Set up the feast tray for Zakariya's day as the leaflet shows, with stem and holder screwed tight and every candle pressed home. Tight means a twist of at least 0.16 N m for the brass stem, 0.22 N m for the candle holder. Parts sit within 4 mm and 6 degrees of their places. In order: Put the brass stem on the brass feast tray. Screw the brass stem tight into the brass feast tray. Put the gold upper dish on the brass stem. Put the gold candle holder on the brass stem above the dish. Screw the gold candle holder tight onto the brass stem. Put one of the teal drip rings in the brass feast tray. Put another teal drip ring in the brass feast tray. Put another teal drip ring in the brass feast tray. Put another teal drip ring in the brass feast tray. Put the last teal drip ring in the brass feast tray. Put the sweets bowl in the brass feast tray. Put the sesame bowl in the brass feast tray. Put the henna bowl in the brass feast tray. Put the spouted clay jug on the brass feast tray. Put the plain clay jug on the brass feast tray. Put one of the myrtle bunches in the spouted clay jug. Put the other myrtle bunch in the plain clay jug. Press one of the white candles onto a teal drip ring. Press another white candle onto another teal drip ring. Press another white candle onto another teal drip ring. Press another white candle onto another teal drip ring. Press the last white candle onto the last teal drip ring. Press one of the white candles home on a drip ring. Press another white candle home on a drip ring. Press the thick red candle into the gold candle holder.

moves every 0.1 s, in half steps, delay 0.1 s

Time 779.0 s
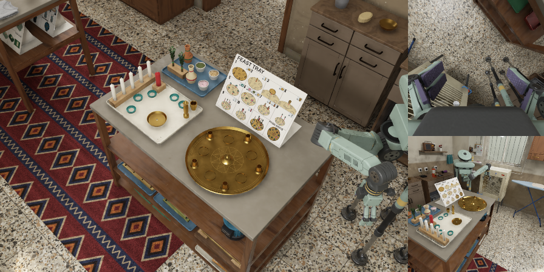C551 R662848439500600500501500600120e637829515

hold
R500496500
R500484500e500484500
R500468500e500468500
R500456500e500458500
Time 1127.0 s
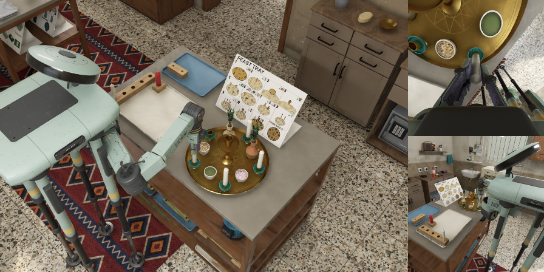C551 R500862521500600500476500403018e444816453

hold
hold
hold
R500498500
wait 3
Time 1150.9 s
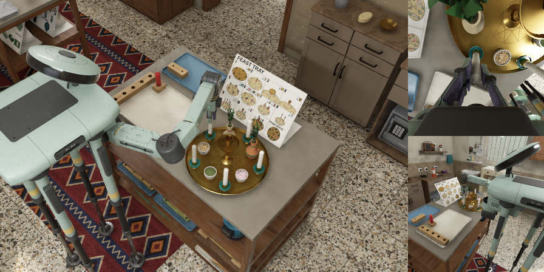C551 R519858564500600500476500403018e478812485

R500512500
R500512500
R500512500
R500510500
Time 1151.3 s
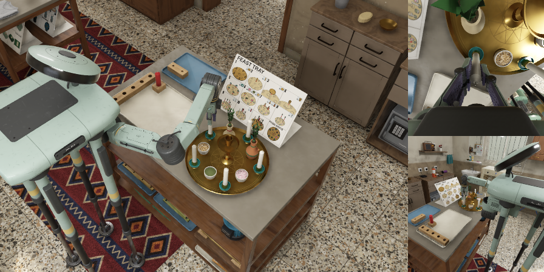C551 R519860564500600500476500403018e478814484

R500510500
R500510500
R500512500
R500512500
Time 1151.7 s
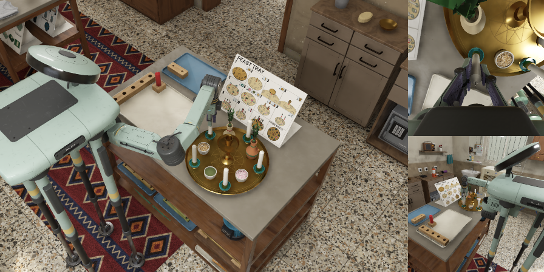C551 R519863564500600500476500403018e479815484

R500512500
R500516500
R500500500
R500498500
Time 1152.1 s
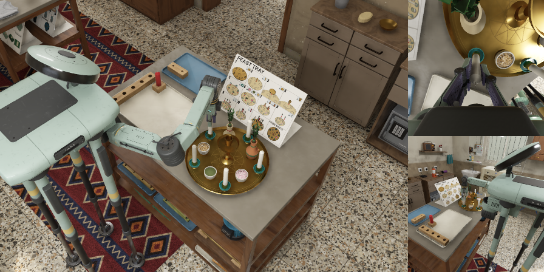C551 R519863564500600500476500403018e479815484

hold
hold
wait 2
R500494500
hold
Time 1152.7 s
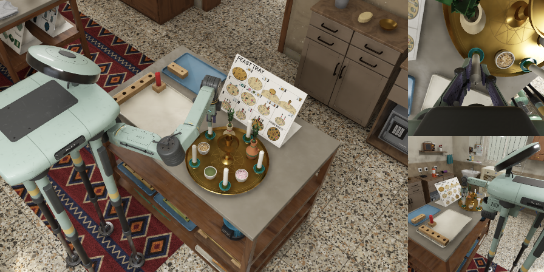C551 R519863564500600500476500403018e479815484

R500492500
hold
hold
hold
